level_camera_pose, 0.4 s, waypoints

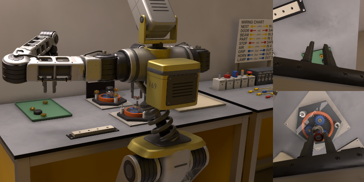R 19 450 1671, 0 100 0, -100 0 -3, 29. L -340 387 1475, 0 100 0, -100 0 -6, 25. Base. Camera 1409, 1 25 97, 100 -4 0
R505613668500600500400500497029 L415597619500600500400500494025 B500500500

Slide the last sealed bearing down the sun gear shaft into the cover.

R505613668499600500400499497000
